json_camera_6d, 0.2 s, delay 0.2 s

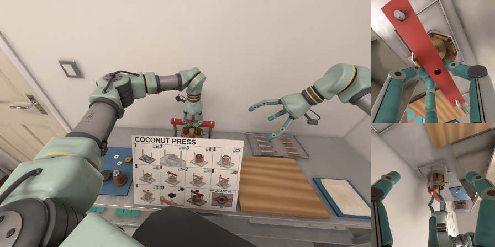R 321 -10 553, -50 48 72, -75 17 -64, 130, tips 0 -73 147, 63 36 147, -63 36 147. L 36 -1 697, 1 72 69, 13 -69 71, 24, tips 0 30 147, 8 -12 141, -8 -12 141. Base. Head 26 40. Camera 636, 0 -76 -65
{"right": {"position": [0.321, -0.010, 0.553], "rotation": [0.427, 0.863, -0.270, -0.752, 0.173, -0.636], "gripper": 0.130, "thumb": [0.000, -0.073, 0.147], "index": [0.063, 0.036, 0.147], "middle": [-0.063, 0.036, 0.147]}, "left": {"position": [0.036, -0.001, 0.697], "rotation": [-0.992, -0.082, 0.095, 0.126, -0.689, 0.714], "gripper": 0.024, "thumb": [0.000, 0.030, 0.147], "index": [0.008, -0.012, 0.141], "middle": [-0.008, -0.012, 0.141]}, "base": [0.000, 0.000, 0.000], "head": [0.451, 0.700]}

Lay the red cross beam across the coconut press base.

{"right": {"position": [0.321, -0.010, 0.553], "rotation": [0.427, 0.863, -0.270, -0.752, 0.173, -0.636], "gripper": 0.129, "thumb": [0.000, -0.073, 0.146], "index": [0.063, 0.036, 0.147], "middle": [-0.063, 0.037, 0.147]}, "left": {"position": [0.035, 0.002, 0.699], "rotation": [-0.992, -0.081, 0.095, 0.125, -0.691, 0.712], "gripper": 0.017, "thumb": [0.000, 0.026, 0.146], "index": [0.018, -0.009, 0.144], "middle": [-0.018, -0.010, 0.144]}, "base": [0.000, 0.000, -0.001], "head": [0.450, 0.700]}
